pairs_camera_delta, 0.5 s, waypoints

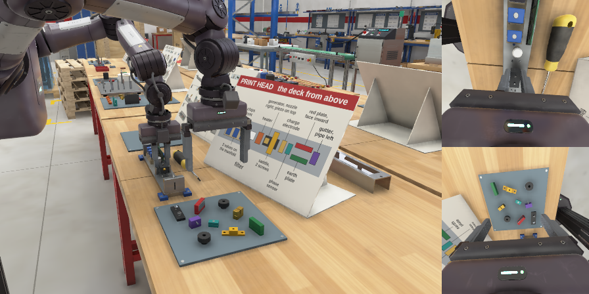R -7 27 727, 0 94 34, -93 13 -35, 110. L -172 48 1027, 0 94 34, 93 -13 35, 21. Base. Camera 1329, 0 -94 -34

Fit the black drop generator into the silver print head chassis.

R: position x=+0 y=+0 z=+0 | L: position x=-1 y=+6 z=+3 rotation rx=-0.1 ry=+0.0 rz=+0.0 grip=-21 | base forward=+0 left=+0 turn_left=+0.0
